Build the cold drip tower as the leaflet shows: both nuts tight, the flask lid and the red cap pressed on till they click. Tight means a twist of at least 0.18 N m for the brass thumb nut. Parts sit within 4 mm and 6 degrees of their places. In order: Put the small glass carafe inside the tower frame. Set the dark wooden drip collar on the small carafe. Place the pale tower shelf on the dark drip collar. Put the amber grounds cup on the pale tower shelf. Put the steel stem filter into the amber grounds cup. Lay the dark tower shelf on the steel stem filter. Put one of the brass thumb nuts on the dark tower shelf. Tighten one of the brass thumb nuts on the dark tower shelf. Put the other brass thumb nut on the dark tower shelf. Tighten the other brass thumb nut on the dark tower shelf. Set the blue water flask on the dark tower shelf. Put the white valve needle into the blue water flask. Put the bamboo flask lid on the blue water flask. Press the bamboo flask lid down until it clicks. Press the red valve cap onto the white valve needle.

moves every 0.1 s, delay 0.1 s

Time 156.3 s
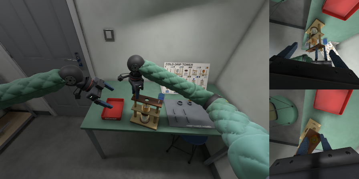C540 R503616370499600500460500592039e616612350 L472601350564575517491485599109e324578288

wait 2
R501498499500490500500
R501498499500471500500
R502498499500457500500
R502499499500453501500
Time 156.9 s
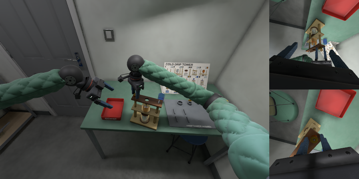C540 R503616370500600499444500583039e616610350 L472601350564575517491485599109e324578288

R502499499500453501500
R501498499500452500500
R500498499500452500500
R500499499500452500500
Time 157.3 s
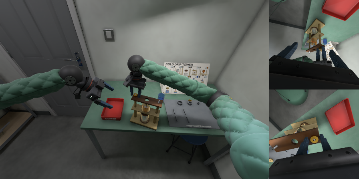C540 R503616370499600499407500537039e619606351 L472601350564575517491485599109e324578288

R501499499500452500500
R501498499500451500500
R502499499500452501500
R502498500500452501500
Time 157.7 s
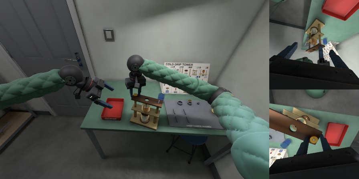C540 R503616370501600499408500462039e620602352 L472601350564575517491485599109e324578288

R502498499500452500500
R500498499500452500500
R500499499500451500500
R501499499500452500500
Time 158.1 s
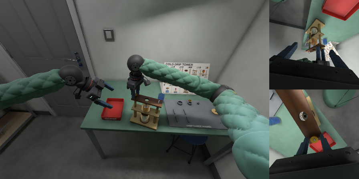C540 R502616370501600499453500412039e621598352 L472601350564575517491485599109e324578288

R502499499500452500500
R501498499500453501500
R501499499500459501500
R502499499501477500500
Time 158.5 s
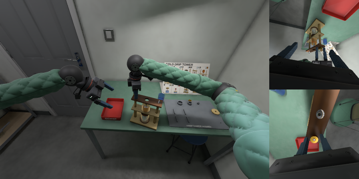C540 R502616370501600500520499402039e622595353 L472601350564575517491485599109e324578288

hold
R501498499500499500500
hold
hold
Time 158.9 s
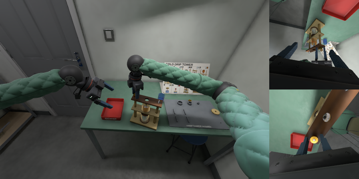C540 R502616370501600500540500408039e623594353 L472601350564575517491485599109e324578288

R501499499500501500496
hold
hold
hold
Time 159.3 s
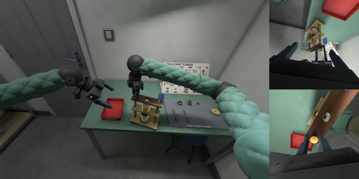C540 R502616370501600500540500408035e622594353 L472601350564575517491485599109e324578288

R501498499500500500496
hold
R501499499500500500496
hold
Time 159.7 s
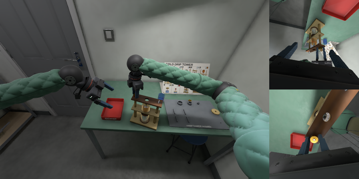C540 R502616370501600500540499408027e622594353 L472601350564575517491485599109e324578288

R501499499500500501496
hold
R501498499500500500496
hold
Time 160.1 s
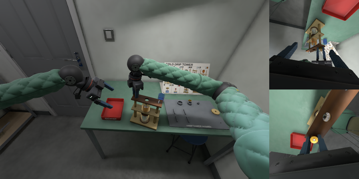C540 R502616370500600500540500408025e623594353 L472601350564575517491485599109e324578288

R501498499500500500496
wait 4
R501498499501506500500
R501498499500521500500
R501498499500535500500
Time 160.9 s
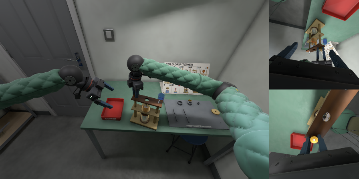C540 R502616370501600500537500407025e622594353 L472601350564575517491485599109e324578288

R501498499500541500500
R501498499500542500500
R501498499500542500500
R501498499500541500500
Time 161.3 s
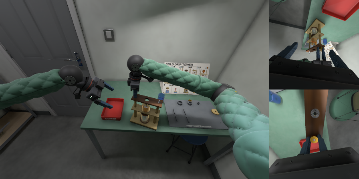C540 R502616370501600499484500401025e622597352 L472601350564575517491485599109e324578288

R501498499500542500500
R501498499500542500500
R501498499500542500500
R501498499500542500500
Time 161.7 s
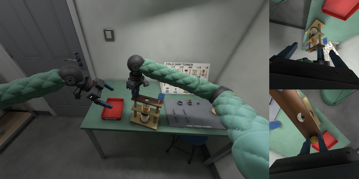C540 R503616370500600499432500427025e621601352 L472601350564575517491485599109e324578288

R501498499500542500500
R501498499500543500500
R501498499500542500500
R501498499500542500500
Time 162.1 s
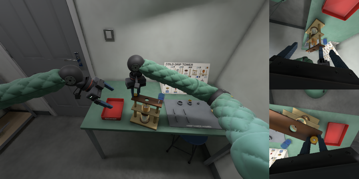C540 R503616370500600499404500471025e619604351 L472601350564575517491485599109e324578288

R501498499500542500500
R501498499500542500500
R501498499500542500500
R501498499500542500500
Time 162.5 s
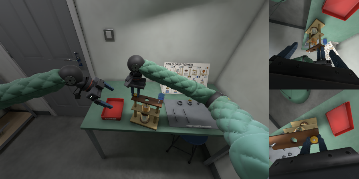C540 R503616370500600499407500537025e617609350 L472601350564575517491485599109e324578288

R501498499500542500500
R501498499500542500500
R501498498500535500500
R501498498500521500500
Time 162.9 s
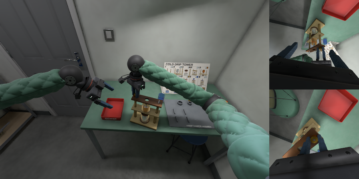C540 R503616370499600499444500583025e615613349 L472601350564575517491485599109e324578288

hold
hold
R501499499500500500514
hold
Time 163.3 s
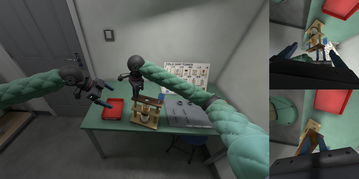C540 R503616370499600500460500592025e615613349 L472601350564575517491485599109e324578288

hold
hold
hold
R501498499500493500500
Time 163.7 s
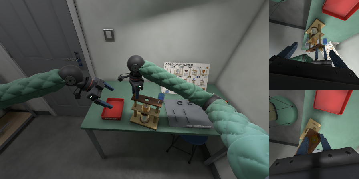C540 R503616370499600500461500592039e615614349 L472601350564575517491485599109e324578288

R501498499500475500500
R501498499500459500500
R501499499500453500500
R501499499500451501500
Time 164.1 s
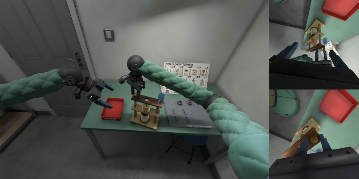C540 R503616370500600499428500569039e616611350 L472601350564575517491485599109e324578288

R502499499500452501500
R502499499500452500500
R501498499500452500500
R501498499500452500500
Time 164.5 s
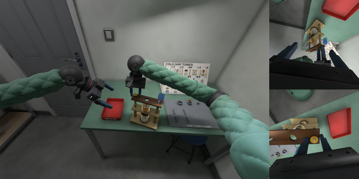C540 R503616370500600499400500507039e618606351 L472601350564575517491485599109e324578288

R501498499500452500500
R501498499500452500500
R501499499500452500500
R501499499500451501500
